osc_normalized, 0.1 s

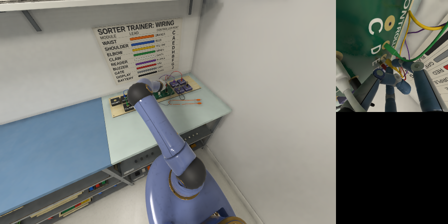R 755 -188 59, 71 -44 -55, 49 -25 84, 17, tips 0 27 99, 11 1 143, -11 -1 143. Base. Camera 9 118 654, 57 -28 -77, -44 -90 0

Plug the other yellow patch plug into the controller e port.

[0.000, 0.000, 0.000, 0.000, 0.000, 0.000, 0.97, 0.000, 0.000, 0.000, 0.000, 0.000, 0.000, 0.000, 0.000, 0.000, 0.000, 0.000, 0.000]
